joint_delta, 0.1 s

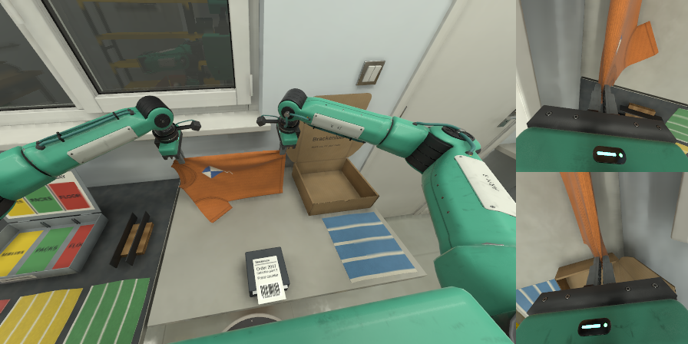R joints 89 39 -83 95 -103 89 -33, 672 -190 240, 25 -1 -97, 97 -1 25, 5. L joints 88 39 -81 95 77 -89 -36, 673 194 240, 25 0 -97, -97 1 -25, 5. Torso joints 630. Base. Camera 138 -13 646, 72 -11 -69, -15 -99 0

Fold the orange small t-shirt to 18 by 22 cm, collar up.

R526496500490505503495502 L524497503489504495492502
